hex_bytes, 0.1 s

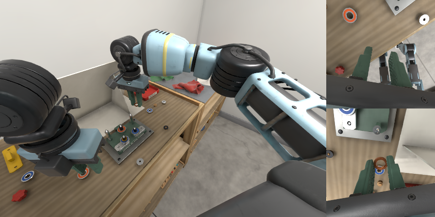R -113 311 387, 0 100 0, -94 0 33, 22. L -175 290 115, 0 100 1, 100 0 1, 30. Base. Camera 1291, 0 66 75, 100 0 0

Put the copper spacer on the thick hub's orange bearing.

90D8497D4800800800FFF7EC800801800800800BA4800800800
